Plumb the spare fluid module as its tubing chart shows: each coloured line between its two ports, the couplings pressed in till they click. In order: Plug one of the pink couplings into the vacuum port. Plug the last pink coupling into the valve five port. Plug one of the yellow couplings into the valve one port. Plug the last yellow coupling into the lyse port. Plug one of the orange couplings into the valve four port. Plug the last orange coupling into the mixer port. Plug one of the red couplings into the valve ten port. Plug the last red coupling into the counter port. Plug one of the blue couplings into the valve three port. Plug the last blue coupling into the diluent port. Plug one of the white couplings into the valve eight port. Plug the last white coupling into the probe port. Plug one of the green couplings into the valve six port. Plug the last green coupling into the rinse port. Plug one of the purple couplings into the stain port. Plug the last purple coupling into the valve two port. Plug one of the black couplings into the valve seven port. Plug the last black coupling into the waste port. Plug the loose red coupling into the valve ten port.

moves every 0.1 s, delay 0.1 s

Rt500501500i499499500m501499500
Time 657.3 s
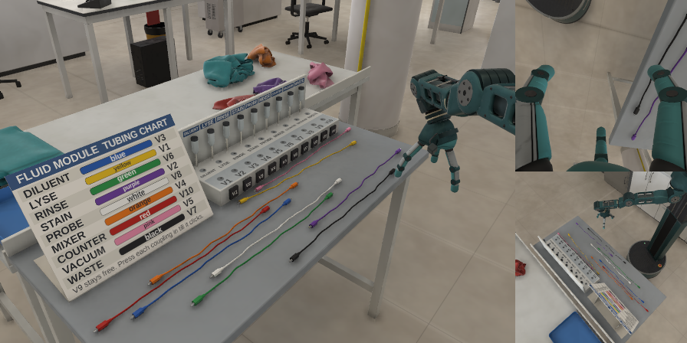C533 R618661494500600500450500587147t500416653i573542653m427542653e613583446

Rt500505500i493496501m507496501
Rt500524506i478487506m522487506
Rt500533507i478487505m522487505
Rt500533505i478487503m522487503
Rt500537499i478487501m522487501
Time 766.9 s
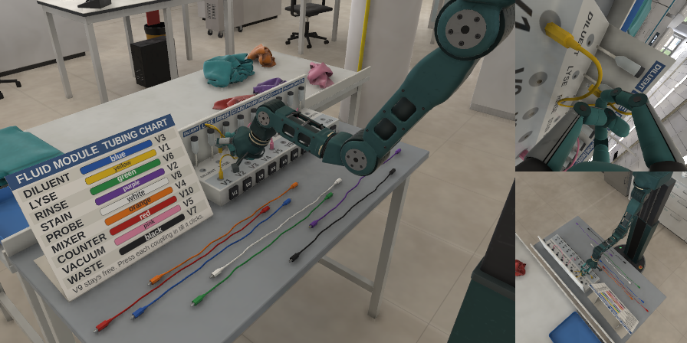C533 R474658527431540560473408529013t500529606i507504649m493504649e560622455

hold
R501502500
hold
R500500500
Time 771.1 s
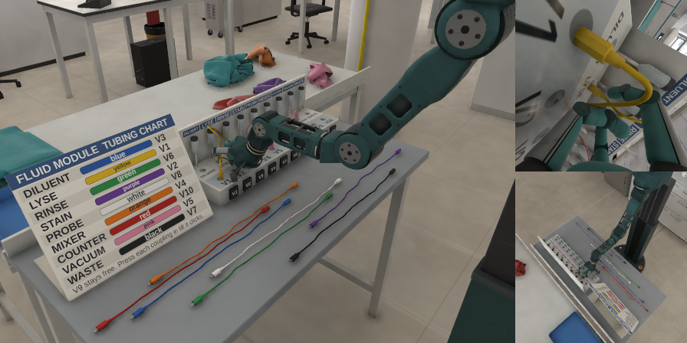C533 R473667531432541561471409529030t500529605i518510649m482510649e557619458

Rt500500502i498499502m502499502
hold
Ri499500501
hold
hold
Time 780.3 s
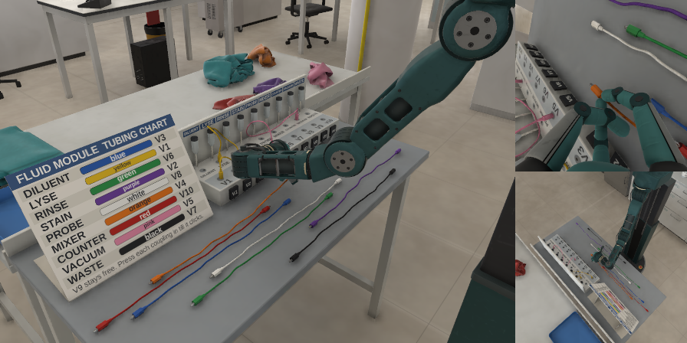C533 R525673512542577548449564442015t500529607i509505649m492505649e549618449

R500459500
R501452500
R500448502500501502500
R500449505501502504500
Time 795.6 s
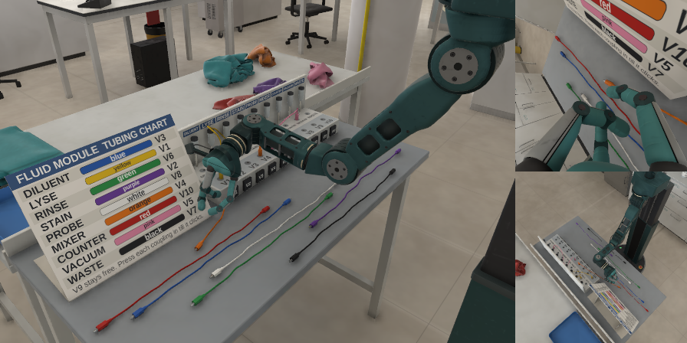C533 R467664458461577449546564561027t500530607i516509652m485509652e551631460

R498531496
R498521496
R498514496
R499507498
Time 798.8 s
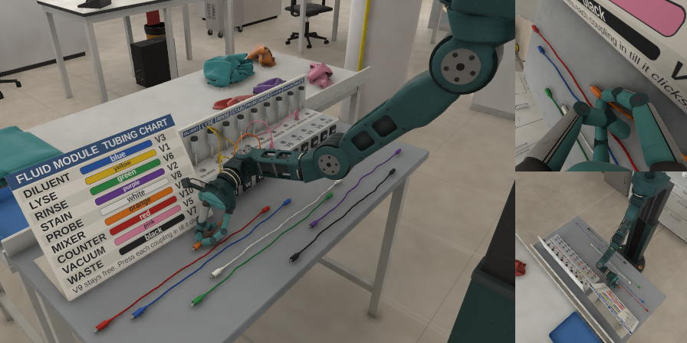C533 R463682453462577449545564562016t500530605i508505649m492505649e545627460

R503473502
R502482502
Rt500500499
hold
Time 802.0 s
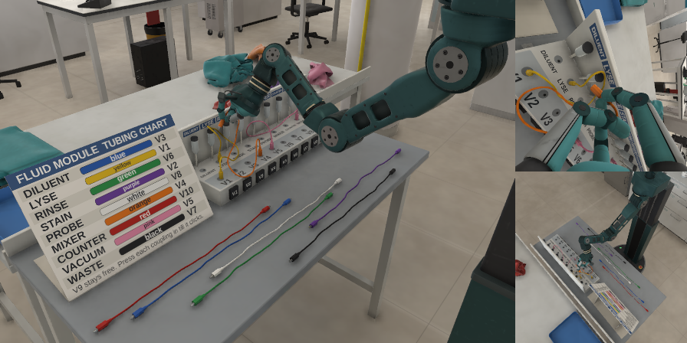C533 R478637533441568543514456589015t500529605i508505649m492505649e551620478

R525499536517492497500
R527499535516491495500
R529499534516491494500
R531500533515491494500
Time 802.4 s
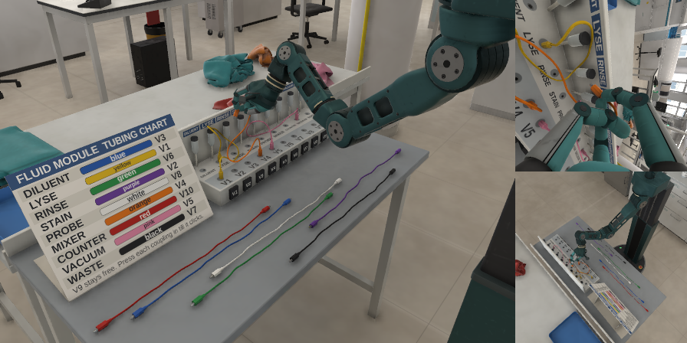C533 R489636549438560551500435576015t500530605i508505649m492505649e556620482

R533501532514491493500
R534502530514490491500
R535503528513490490500
R536505527512490490500
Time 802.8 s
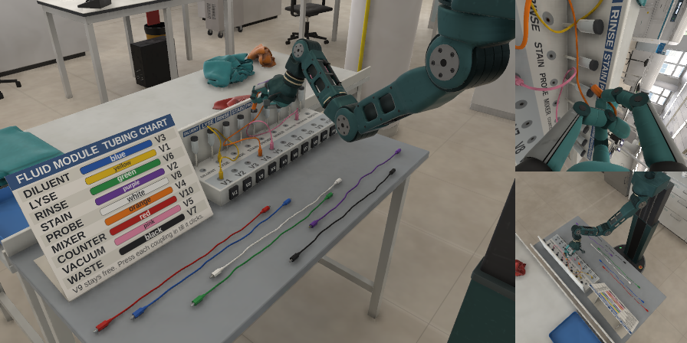C533 R503637562437555554482422560015t500530605i508505649m492504649e562618487

R535508525512490490500
R530514521510491491500
R523522517508494493500
R512533512505497496500
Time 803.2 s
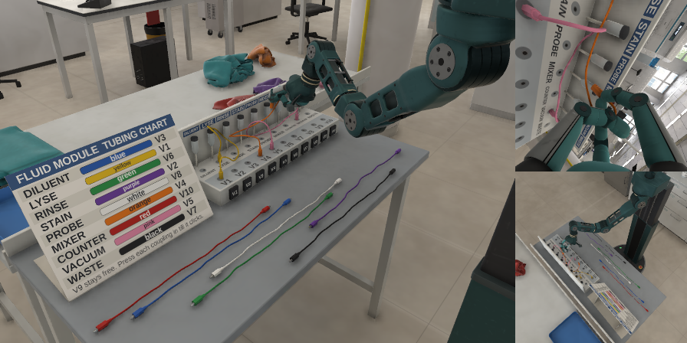C533 R517641572436555554465417543014t500529605i508504649m493504649e568617490

R503541507502498498500
R499537504
R499528503
R499518502
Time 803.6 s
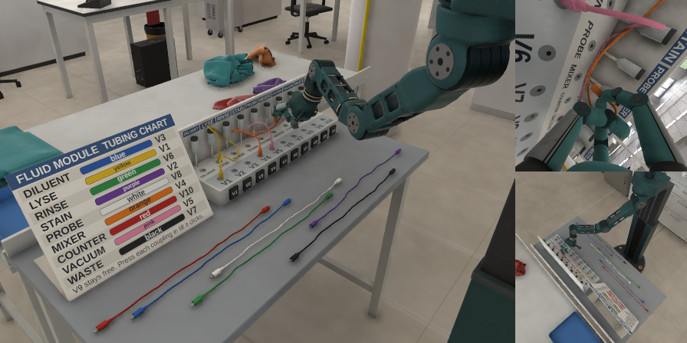C533 R518656575436555554461417540014t500530605i508504649m493504649e570619490

R499512501
R499506501
hold
hold
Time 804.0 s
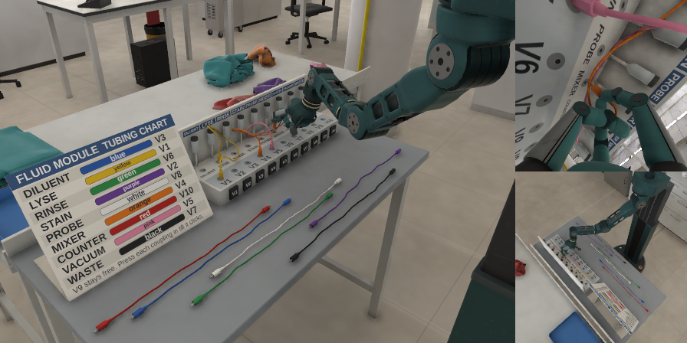C533 R518661576436555554461417540014t500529605i508504649m493504649e570619490

hold
R501501500503501495500
R501503500504501492500
R499504501503500494500
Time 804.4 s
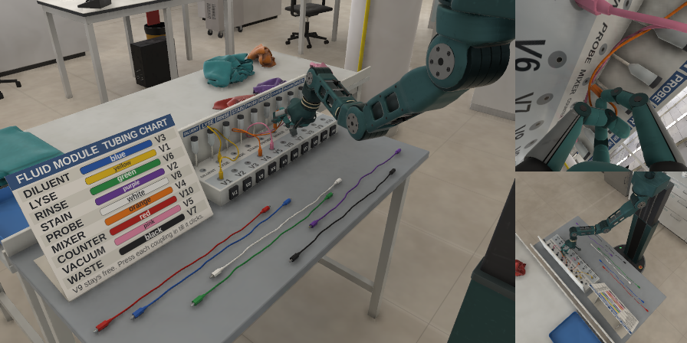C533 R518661576439557556458418538014t500530605i508504649m493504649e569619489

R499504504
R498505505
R499505506
R499505506
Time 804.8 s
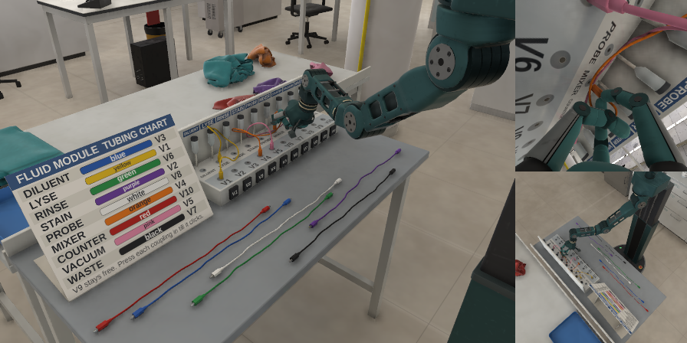C533 R518663578441558557455419537014t500530605i508504649m493504649e568618490

R499505505
R499505502
R500504499
Rt500500499
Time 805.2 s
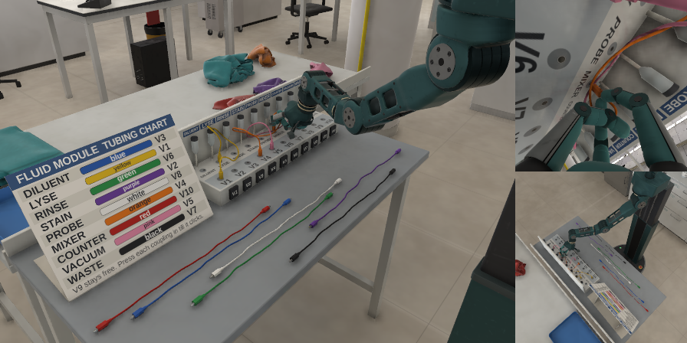C533 R517665579441558557455418536014t500529605i508504649m493504649e567616492

hold
hold
R500499500t500500501
R500495499
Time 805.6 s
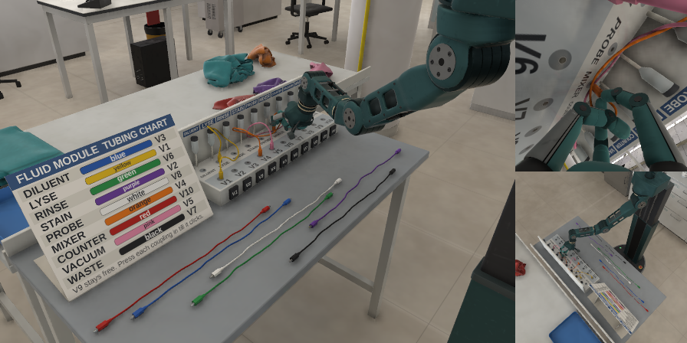C533 R517665579441558557455418536014t500530604i508504649m493504649e567616491

R500492500
R500492499
R502493495
R503495491
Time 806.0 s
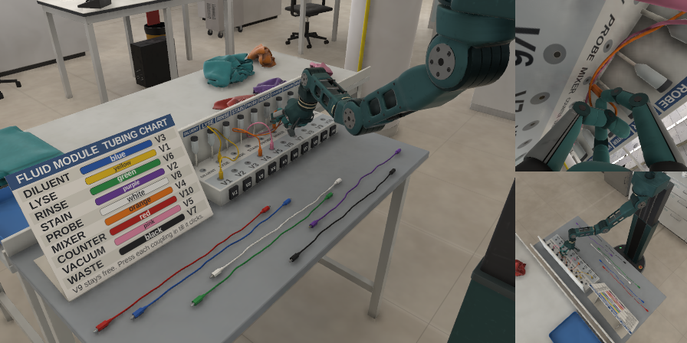C533 R518662579441558557455419537014t500530606i508504649m493504649e567616491

R502498493
R500499497
hold
hold
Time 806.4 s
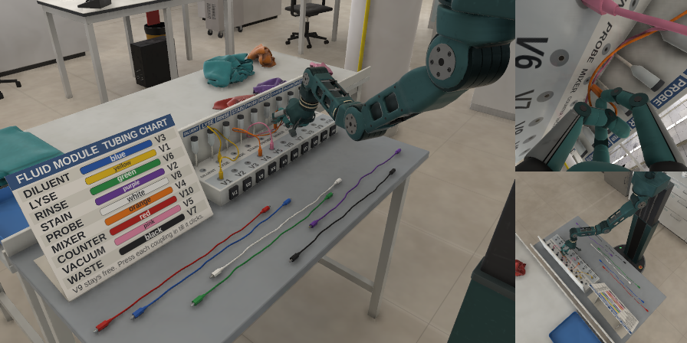C533 R518661576441558557455419537014t500530605i508504649m493504649e568619489

R499503503497500500500
R498505506495500500500
R498506507
R499506506
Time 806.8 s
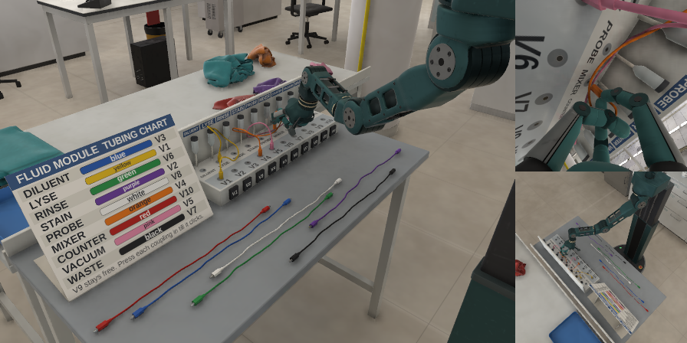C533 R518663578441560554455420540014t500530605i508504649m493504649e567616492

R499505505
R499504504
R499504502
R500505500
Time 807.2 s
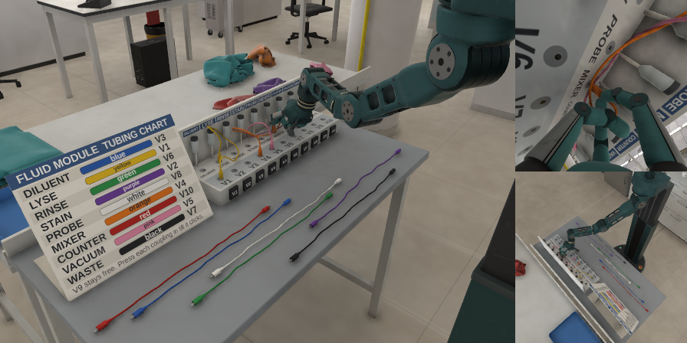C533 R517665580441560554455420540014t500529606i508504649m493504649e566613494

hold
R501504499
hold
hold
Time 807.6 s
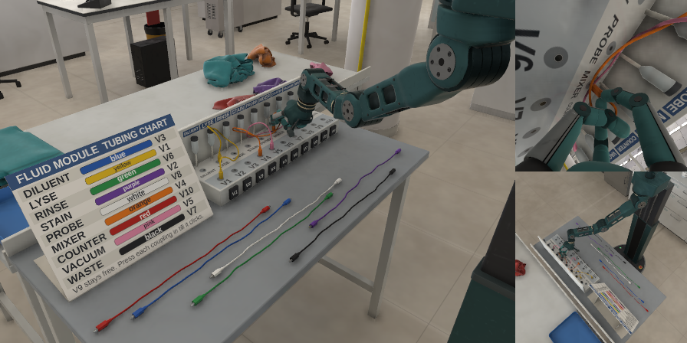C533 R517665580441560554455420540014t500530605i508504649m493504649e566613494

R501507499
R501510499
R502513498
R502516498
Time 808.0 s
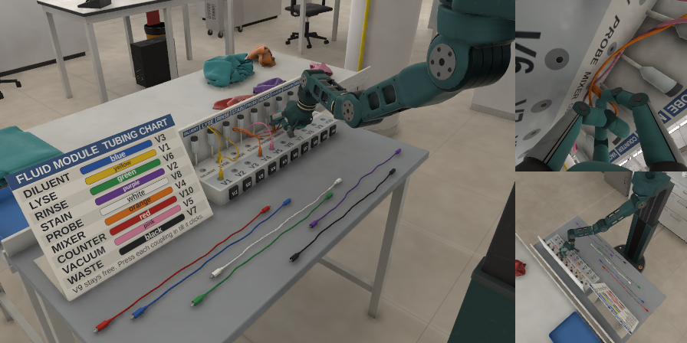C533 R517666580441559555456419539015t500530606i508505649m493504649e566613494

R502516498
Rt500500499
R501511498
R500507499i488493493
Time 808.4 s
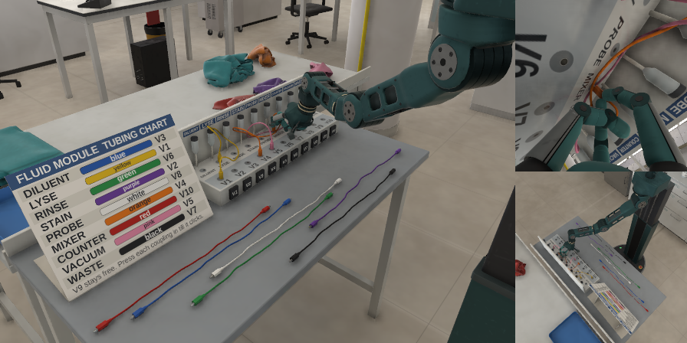C533 R517667580440558555456419539016t500530605i510505650m492505649e567613494

R500507499t500500501
hold
hold
R501502497498500498500
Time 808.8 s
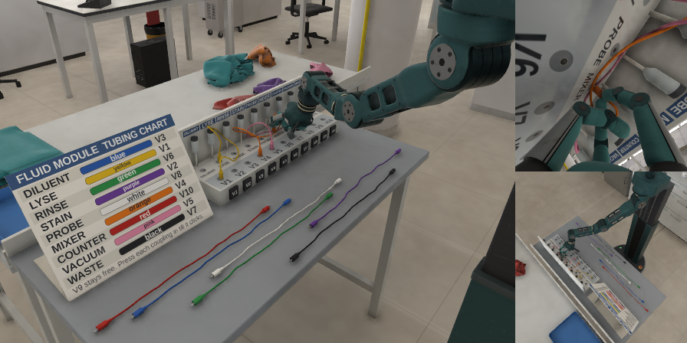C533 R517667580441559555456419539016t500530606i509505650m492505649e567613494

R501497495497500498500
R501494493
R502493491
R502493490
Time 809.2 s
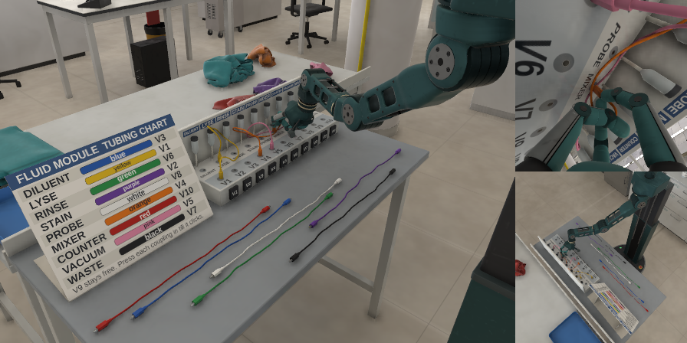C533 R518666578442562553454421542014t500529606i507504649m492505649e567614493

R503494491500500500500
R502497493i490494493
Ri491495494m509495494
hold
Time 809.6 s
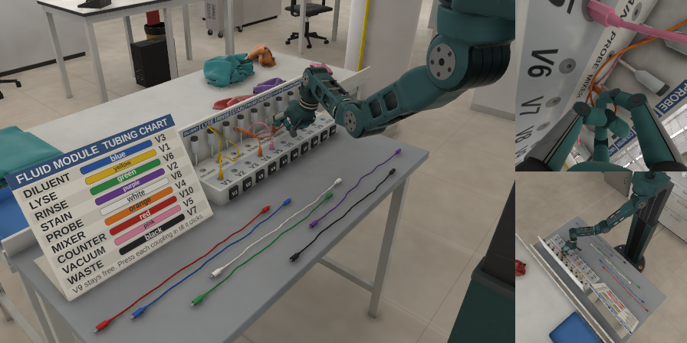C533 R519664575442562553454421542012t500530606i505503647m493504649e568618490

Rt500500501
hold
hold
Ri511506505m492505504
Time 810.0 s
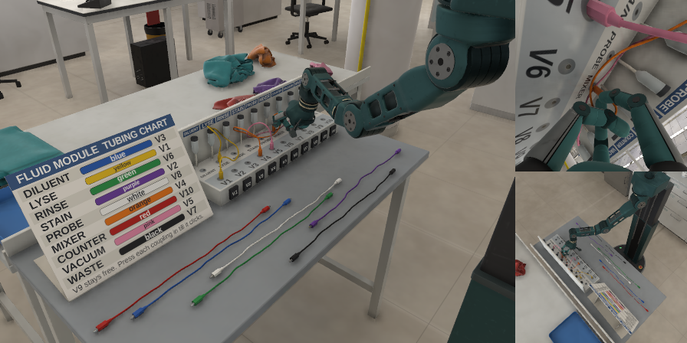C533 R519664575442562553454422542012t500530607i504503647m493504649e568618490

Rt500500499
Rt500500498
hold
hold
